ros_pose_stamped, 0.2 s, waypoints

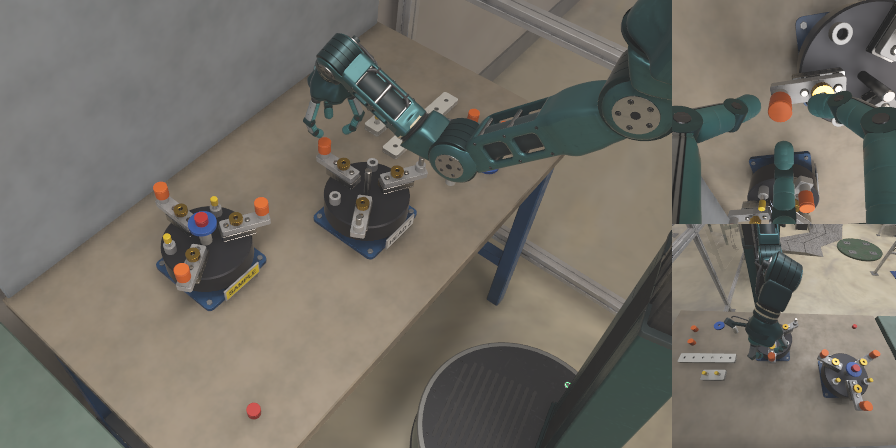R 607 -79 206, 1 0 -100, -63 78 -1, 46, tips 0 -31 152, 27 16 153, -28 16 153. Camera 120 824 1221, 28 -53 -80, -88 -47 1
pose: {position: {x: 0.6075, y: -0.0794, z: 0.2055}, orientation: {x: -0.333, y: 0.943, z: -0.002, w: 0.002}}
gripper: {position: 0.0463}
thumb: {thumb_x: 0.0000, thumb_y: -0.0309, thumb_z: 0.1520}
index: {index_x: 0.0273, index_y: 0.0158, index_z: 0.1526}
middle: {middle_x: -0.0276, middle_y: 0.0160, middle_z: 0.1526}

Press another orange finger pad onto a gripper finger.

pose: {position: {x: 0.5854, y: -0.1163, z: 0.2064}, orientation: {x: -0.308, y: 0.951, z: 0.002, w: 0.001}}
thumb: {thumb_x: 0.0000, thumb_y: -0.0309, thumb_z: 0.1521}
index: {index_x: 0.0272, index_y: 0.0158, index_z: 0.1526}
middle: {middle_x: -0.0273, middle_y: 0.0158, middle_z: 0.1529}
